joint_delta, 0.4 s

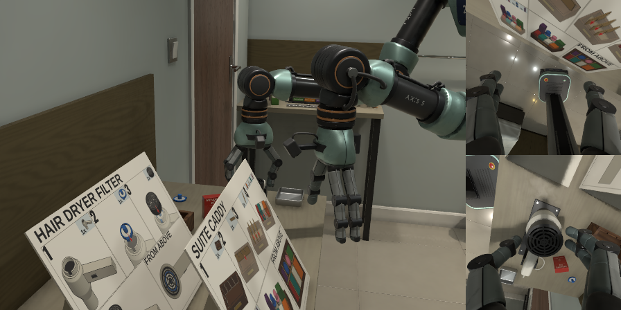R joints 24 -4 73 -4 -96 2, 545 -205 174, 0 0 -100, 100 -1 0, 70, tips 0 -44 145, 12 43 146, -12 43 147. L joints 21 -11 91 -11 -111 90, 516 171 252, 0 0 -100, 0 -100 0, 126, tips 0 75 145, 12 -74 147, -12 -74 147. Torso joints 915. Base. Camera 842 884 581, -21 -93 -29, -98 22 2

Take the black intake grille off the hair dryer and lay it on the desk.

R501499498499499996501t500500500i500501500m500500500 B500500500
